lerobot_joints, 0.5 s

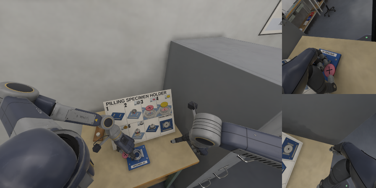R joints 21 96 -93 111 76 -90 155, 408 -18 182, 2 46 -89, 52 -76 -39, 96, tips 15 -12 123, 21 106 124, 4 106 125, -13 107 122, -28 104 102. L joints 78 95 -133 116 -61 33 104, 277 231 37, -5 5 -100, -11 99 6, 19, tips 17 -23 107, 17 -69 107, 6 -44 66, -10 -42 59, -22 -40 53. Torso joints 600. Base. Camera 109 43 654, 69 38 -62, 48 -88 0
{"right_j1.pos": 20.6, "right_j2.pos": 96.4, "right_j3.pos": -92.9, "right_j4.pos": 111.2, "right_j5.pos": 75.9, "right_j6.pos": -90.3, "right_j7.pos": 155.0, "right_grip.pos": 100, "right_thumb_x.pos": 15.0, "right_thumb_y.pos": -12.0, "right_thumb_z.pos": 123.1, "right_index_x.pos": 21.1, "right_index_y.pos": 105.7, "right_index_z.pos": 124.2, "right_middle_x.pos": 4.0, "right_middle_y.pos": 106.2, "right_middle_z.pos": 125.3, "right_ring_x.pos": -12.5, "right_ring_y.pos": 106.7, "right_ring_z.pos": 121.6, "right_little_x.pos": -28.1, "right_little_y.pos": 104.4, "right_little_z.pos": 102.2, "left_j1.pos": 77.9, "left_j2.pos": 94.9, "left_j3.pos": -132.7, "left_j4.pos": 116.0, "left_j5.pos": -61.1, "left_j6.pos": 33.2, "left_j7.pos": 104.1, "left_grip.pos": 19, "left_thumb_x.pos": 16.7, "left_thumb_y.pos": -22.8, "left_thumb_z.pos": 107.1, "left_index_x.pos": 17.0, "left_index_y.pos": -69.0, "left_index_z.pos": 107.3, "left_middle_x.pos": 6.2, "left_middle_y.pos": -43.7, "left_middle_z.pos": 66.1, "left_ring_x.pos": -9.9, "left_ring_y.pos": -41.6, "left_ring_z.pos": 58.7, "left_little_x.pos": -21.7, "left_little_y.pos": -40.3, "left_little_z.pos": 53.1, "t1.pos": 600.3, "forward.pos": 0.0, "left.pos": 0.0, "turn_left.pos": 0.0}

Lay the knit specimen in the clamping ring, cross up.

{"right_j1.pos": 20.6, "right_j2.pos": 96.5, "right_j3.pos": -92.7, "right_j4.pos": 111.4, "right_j5.pos": 76.1, "right_j6.pos": -90.4, "right_j7.pos": 155.0, "right_grip.pos": 100, "right_thumb_x.pos": 14.9, "right_thumb_y.pos": -11.9, "right_thumb_z.pos": 123.1, "right_index_x.pos": 21.1, "right_index_y.pos": 105.6, "right_index_z.pos": 124.2, "right_middle_x.pos": 3.9, "right_middle_y.pos": 106.2, "right_middle_z.pos": 125.3, "right_ring_x.pos": -12.6, "right_ring_y.pos": 106.7, "right_ring_z.pos": 121.6, "right_little_x.pos": -28.1, "right_little_y.pos": 104.3, "right_little_z.pos": 102.2, "left_j1.pos": 67.6, "left_j2.pos": 94.9, "left_j3.pos": -135.3, "left_j4.pos": 116.8, "left_j5.pos": -66.0, "left_j6.pos": 17.0, "left_j7.pos": 122.0, "left_grip.pos": 15, "left_thumb_x.pos": 16.7, "left_thumb_y.pos": -24.2, "left_thumb_z.pos": 105.5, "left_index_x.pos": 17.8, "left_index_y.pos": -66.1, "left_index_z.pos": 106.7, "left_middle_x.pos": 6.2, "left_middle_y.pos": -43.7, "left_middle_z.pos": 66.0, "left_ring_x.pos": -10.0, "left_ring_y.pos": -41.3, "left_ring_z.pos": 58.9, "left_little_x.pos": -21.4, "left_little_y.pos": -40.3, "left_little_z.pos": 53.0, "t1.pos": 599.3, "forward.pos": 0.1, "left.pos": -0.1, "turn_left.pos": 0.0}
